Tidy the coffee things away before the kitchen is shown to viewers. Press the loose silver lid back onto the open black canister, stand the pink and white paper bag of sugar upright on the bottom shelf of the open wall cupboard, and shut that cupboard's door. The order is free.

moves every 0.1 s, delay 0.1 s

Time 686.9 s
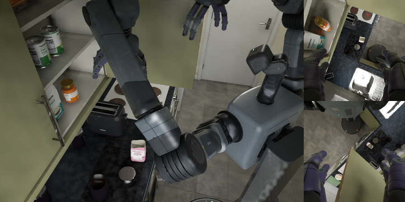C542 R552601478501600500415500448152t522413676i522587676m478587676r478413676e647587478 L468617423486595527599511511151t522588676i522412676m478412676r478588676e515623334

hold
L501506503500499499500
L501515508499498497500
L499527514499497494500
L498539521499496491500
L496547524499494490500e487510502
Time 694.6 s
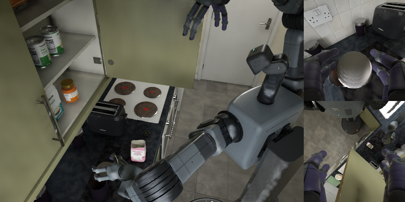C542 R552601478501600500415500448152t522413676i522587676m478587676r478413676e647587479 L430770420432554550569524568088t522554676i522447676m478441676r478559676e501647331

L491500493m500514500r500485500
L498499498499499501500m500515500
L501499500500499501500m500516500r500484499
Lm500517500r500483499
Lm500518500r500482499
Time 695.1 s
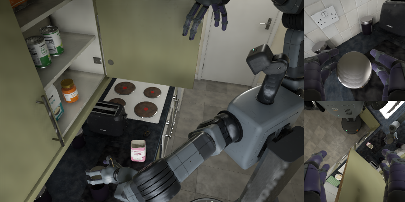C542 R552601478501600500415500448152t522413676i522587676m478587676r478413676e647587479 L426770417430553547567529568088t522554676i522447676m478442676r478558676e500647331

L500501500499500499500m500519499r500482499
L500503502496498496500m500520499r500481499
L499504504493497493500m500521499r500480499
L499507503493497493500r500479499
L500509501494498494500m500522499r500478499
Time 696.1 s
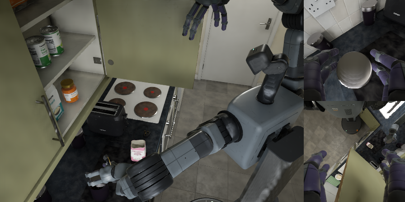C542 R552601478501600500415500448152t522413676i522587676m478587676r478413676e647587479 L424777416434566537567529568088t522554676i522447676m478442676r478558676e496647336

L494500494m500527498
L494499495503500497500m500528498r500473498e507504492
L493500494506500494500r500472497
L494501493507500493500m500529497r500471497
L495502493507500493500m500530497r500470497e514515483
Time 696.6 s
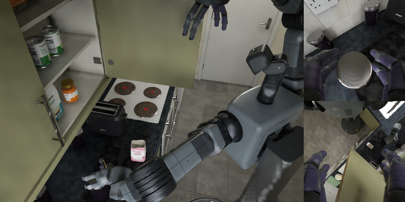C542 R552601479501600500415500448152t522413676i522587676m478587676r478413676e647587479 L421778412438567541569521570088t522554676i522447676m478442676r478558676e500650331

L497502495506501494500e513515485
L498501497503501496500m500531497r500469497e510513489
L499501498502500498500m500532496r500468496
L499500499502499498500r500467496
L497499496m500533496
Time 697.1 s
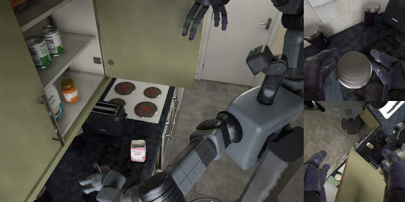C542 R552601478501600500415500448152t522413676i522587676m478587676r478413676e646587478 L420779410443568547570510571088t522554676i522447676m478443676r478558676e506658324

L497498495501500498500m500534496r500466496
L498500497502500498500r500465496
L501503501503500497500m500535496r500464495
L501504501503501497500m500536495
L501505501503501497500r500463495
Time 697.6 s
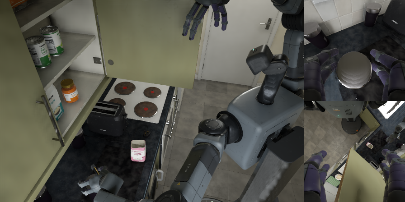C542 R552601478501600500415500448152t522413676i522587676m478587676r478413676e646587478 L419779409446569549570504571088t522554676i522447676m478443676r478558676e517674316

L501507502m500537495r500462495
L501509502m500538495
L501510501r500461494
L502512499m500539494r500460494
L501514499m500540494r500460494
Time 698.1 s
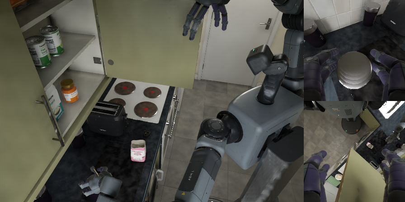C542 R553601478500600500415500448152t522413676i522587676m478587676r478413676e646587478 L419782410447568551570501571088t522554676i522447676m478442675r478557675e519681316

L501515498m500541494r500460494
L501515498m500542494r500460494
Lm500543494r500459494
Lm500543493
Lm500544493r500459494
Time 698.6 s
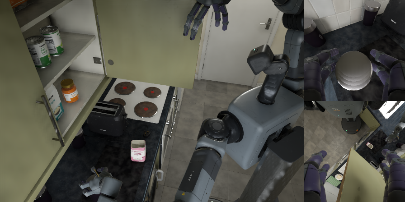C542 R553601479500600500415500448152t522413676i522587676m478587676r478413676e646587478 L419784411447568551571502571088t522554676i522447676m478442675r478556675e518682316

Lr500458494
L501507497m500545493
L501504496m500546492r500457494
L501500497m500546492
L501496498m500546492r500456493
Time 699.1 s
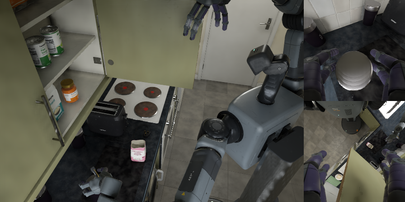C542 R553601479501600500415500448152t522413676i522587676m478587676r478413676e646588478 L419783410448569551570501571088t522554676i522447676m478443676r478557676e519681316

L501495499m500547491r500455493
L501493501r500454492
hold
hold
hold
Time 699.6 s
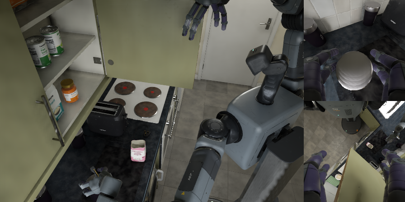C542 R552601478501600500415501448152t522413676i522587676m478587676r478413676e646587478 L419782410448569550570501571088t522554676i522447676m478444676r478557676e519679315

Lr500453491
hold
hold
hold
hold
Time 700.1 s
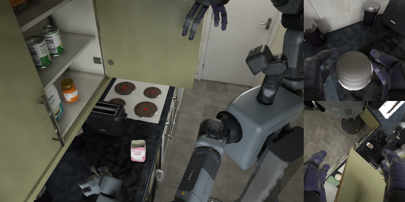C542 R552601478501600500415501448152t522413676i522587676m478587676r478413676e646587478 L419782410448569551570501571088t522554676i522447676m478443676r478557676e519679315

L501502500
L500506500
L500506500
L500504500
R501500500
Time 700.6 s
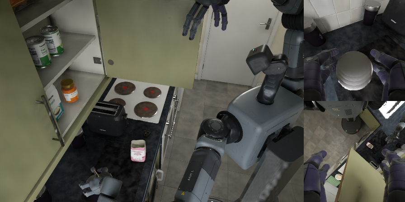C542 R552601478501600500415500448152t522413676i522587676m478587676r478413676e646587478 L419783410448568551570501571088t522554676i522447676m478444676r478557676e518681316

hold
hold
hold
Lt500505500i500495500m500542493r500458493
Lt500514500i500486499m500533497r500466497
Lt500521500i500479500m500523502r500476502
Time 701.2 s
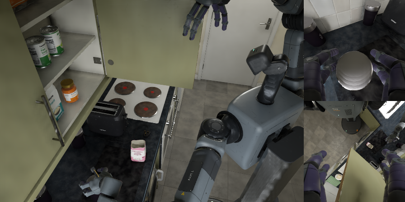C542 R552601478501600500415500448152t522413676i522587676m478587676r478413676e647587478 L419783410448569551570501571093t522557676i522444676m478443676r478557676e518681316

Lt500517500i500479500m500516505r500484505
Lt500511500m500512505r500488505
Lt500508500m500508504r500492504
Lm500503502r500496502
Lm500499501r500501501
